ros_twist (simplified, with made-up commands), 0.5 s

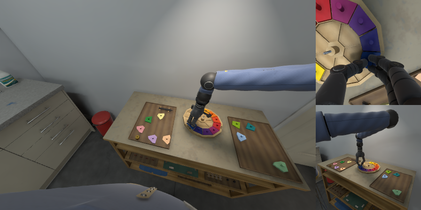R 665 -57 58, 0 0 -100, -90 44 0, 0, tips 0 -13 176, 15 9 178, -15 9 178. Base. Camera 134 24 708, 66 25 -70, 35 -94 0

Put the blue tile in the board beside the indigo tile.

twist: {linear: {x: -0.001, y: 0.001, z: -0.011}, angular: {x: 0.00, y: 0.00, z: -0.01}}
gripper: {position: 0.000}
thumb: {thumb_x: 0.000, thumb_y: 0.000, thumb_z: 0.000}
index: {index_x: 0.000, index_y: 0.000, index_z: 0.000}
middle: {middle_x: 0.000, middle_y: 0.000, middle_z: 0.000}
cmd_vel: {linear: {x: 0.000, y: 0.000}, angular: {z: 0.000}}
